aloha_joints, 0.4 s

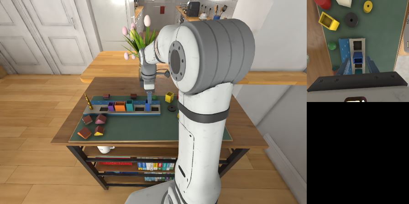R joints -2 10 107 0 63 104, 516 11 114, 0 -1 -100, -98 21 -1, 50. Torso joints 455. Base. Head -15 42. Camera 5 128 553, 72 -19 -67, -26 -97 0
[-0.027, 0.180, 1.865, -0.008, 1.093, 1.815, 0.46, 0.455, 0.000, 0.000, 0.000, -0.263, 0.732]

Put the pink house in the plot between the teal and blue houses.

[0.149, 0.132, 1.909, -0.008, 1.095, 1.345, 0.46, 0.455, 0.000, 0.000, 0.000, -0.263, 0.732]
